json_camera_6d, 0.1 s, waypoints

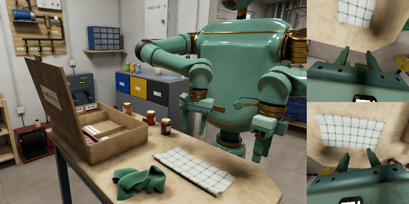R 145 99 719, -7 96 27, -88 -19 43, 53. L 309 153 566, -9 97 23, 73 -9 68, 51. Base. Camera 438, 1 -95 -30
{"right": {"position": [0.145, 0.099, 0.719], "rotation": [-0.468, 0.211, -0.858, -0.881, -0.188, 0.434], "gripper": 0.053}, "left": {"position": [0.309, 0.153, 0.566], "rotation": [-0.678, -0.224, 0.700, 0.730, -0.093, 0.677], "gripper": 0.051}, "base": [0.000, 0.000, 0.000]}

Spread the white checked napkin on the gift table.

{"right": {"position": [0.150, 0.099, 0.698], "rotation": [-0.638, 0.200, -0.744, -0.769, -0.212, 0.602], "gripper": 0.053}, "left": {"position": [0.308, 0.148, 0.534], "rotation": [-0.678, -0.222, 0.700, 0.730, -0.099, 0.676], "gripper": 0.051}, "base": [0.000, 0.000, 0.000]}
